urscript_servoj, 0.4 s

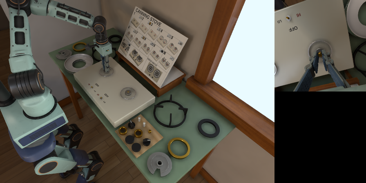R joints -71 58 -79 116 64 67 145, 446 107 97, 0 0 -100, 3 100 0, 14. Torso joints 355. Base. Camera 28 -707 895, 42 51 -75, 78 -62 1
servoj([-1.2305, 1.0043, -1.3719, 2.0217, 1.1118, 1.1771, 2.5344])
rq_move(230)
set_torso([0.355])
set_base([0.000, 0.000, 0.0000])

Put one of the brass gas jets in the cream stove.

servoj([-1.2237, 0.9963, -1.3613, 2.0198, 1.1013, 1.1678, 2.4835])
rq_move(202)
set_base([0.000, 0.000, 0.0001])
